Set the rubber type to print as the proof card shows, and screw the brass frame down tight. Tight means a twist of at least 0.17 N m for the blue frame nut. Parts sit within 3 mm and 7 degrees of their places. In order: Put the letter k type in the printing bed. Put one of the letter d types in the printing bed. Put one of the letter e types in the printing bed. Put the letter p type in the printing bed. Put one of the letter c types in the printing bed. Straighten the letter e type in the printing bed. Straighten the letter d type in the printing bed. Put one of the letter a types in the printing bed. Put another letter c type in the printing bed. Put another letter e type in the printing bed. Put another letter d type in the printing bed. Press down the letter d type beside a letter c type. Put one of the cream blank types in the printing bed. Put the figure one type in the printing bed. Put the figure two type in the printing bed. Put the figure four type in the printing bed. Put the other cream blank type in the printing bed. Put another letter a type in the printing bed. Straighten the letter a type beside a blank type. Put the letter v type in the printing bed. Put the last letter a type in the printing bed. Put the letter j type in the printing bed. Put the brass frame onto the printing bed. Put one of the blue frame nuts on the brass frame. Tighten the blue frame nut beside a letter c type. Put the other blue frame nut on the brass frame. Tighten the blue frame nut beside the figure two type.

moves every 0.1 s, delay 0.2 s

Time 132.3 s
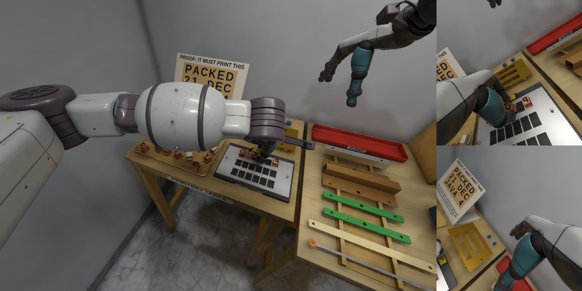C546 R585559365500600500495500600119t521486652i530630654m506630655e657563269 L538610345501600500468500405004t521458653i524424654m509445579e412554323 E497546

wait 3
L500502500
L500500500
hold
hold
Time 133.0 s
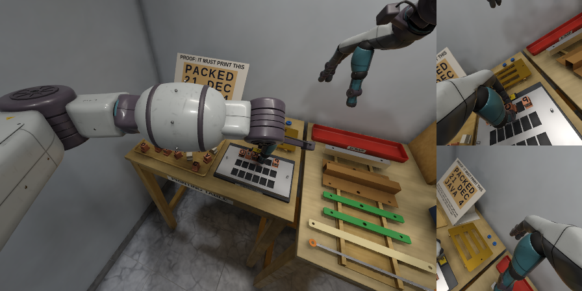C546 R585559365500600500495500600119t521486652i530630654m506630655e657563269 L538610345501600500468500405005t522458653i524424654m509444578e412554323 E497546

hold
hold
L500500500
L501498500
L501493500
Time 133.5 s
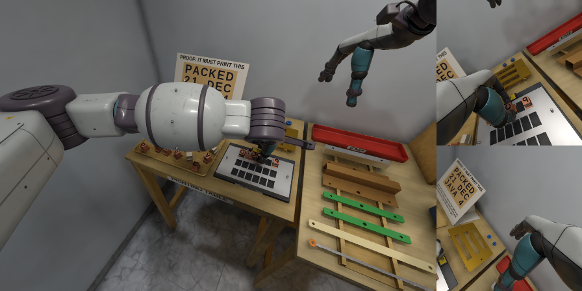C546 R585559365500600500495500600119t521486652i530630654m506630655e657563269 L538610345501600500468500405005t522458653i524424654m509444578e412554323 E497546

L501488500
L501485498500498501500t501487497
L501484496500496501500
L504487491500492500500
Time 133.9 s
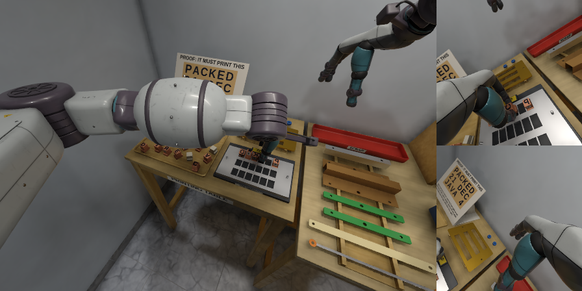C546 R585559365500600500495500600119t521486652i530630654m506630655e657563269 L538607344501600499469500405005t522458653i524424654m509444578e413553323 E497546

L507492486500488500500e520495506
L509498481500484501500
L510500478500482501500
L510501477500481501500e536499507
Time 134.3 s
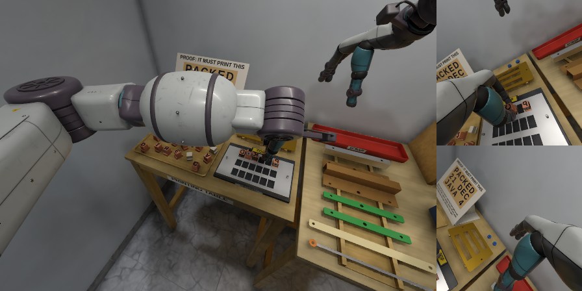C546 R585559365500600500495500600119t521486652i530630654m506630655e657563269 L540602340501600499482500402005t522458653i524423654m509444578e418551325 E497546

L510501477500480501500e538483508
L510501477501480501500e539470508
L509502476500481501500e539467506
L509502478500481501500e539472503
